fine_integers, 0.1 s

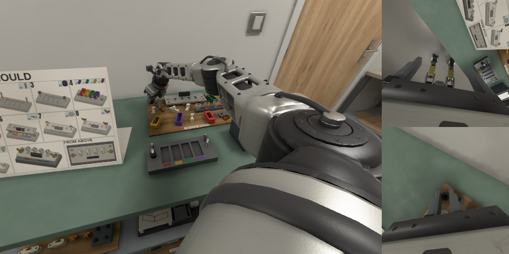R 657 -486 26, 57 5 -82, 9 -100 0, 18. L 435 41 305, 0 0 -100, 0 -100 0, 110. Base. Head -53 40. Camera 91 -68 403, 46 -62 -64, -80 -60 0
65708,-48566,2631,-29750,-1347,-9262,1842,43456,4107,30453,31409,27,14,11000,0,0,0,-9320,6938

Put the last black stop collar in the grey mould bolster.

65229,-48393,4884,-29695,-1456,-9224,844,43449,4115,30459,31409,26,16,11000,-22,3,-3,-9316,6937
